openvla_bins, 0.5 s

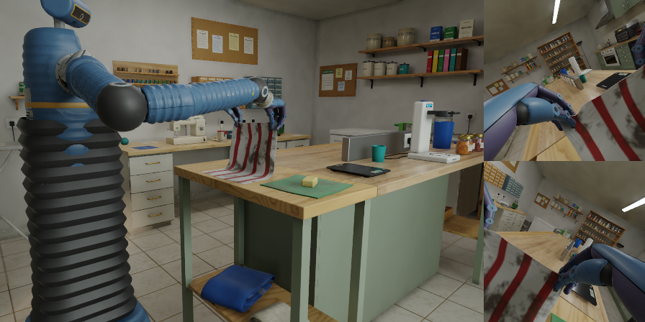R 120 -136 1322, 10 76 64, 67 -53 52, 0, tips 12 35 143, 18 47 144, 6 50 144, -10 39 136. L -22 -167 1500, 51 85 10, -75 50 -43, 0, tips 14 -39 143, 24 -49 143, 5 -50 143, -10 -44 136. Camera 1210, 0 -98 -17

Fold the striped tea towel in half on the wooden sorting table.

99 182 114 104 125 155 0 128 128 128 128 128 128 128 128 128 128 128 128 97 181 113 103 121 161 0 126 141 132 130 123 131 129 126 130 127 127 129
